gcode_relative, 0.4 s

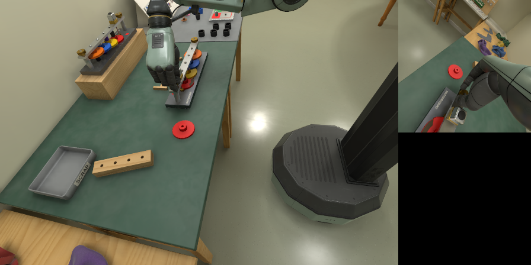R 687 190 916, 1 -3 -100, -5 100 -3, 9, tips 21 33 149, 22 69 150, 9 52 78, -13 50 69. Base. Camera 450 665 1310, 24 -58 -78, -97 -20 -15

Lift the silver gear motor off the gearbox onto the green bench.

G91 G1 X-1.0 Y-1.4 Z-1.0 A0.0 B0.0 C0.0 S6.0
M100 (thumb) 1.3 -11.3 2.6
M100 (index) -1.0 9.5 2.8
M100 (middle) 0.0 1.2 -1.0
M100 (ring) -1.0 2.3 -1.4
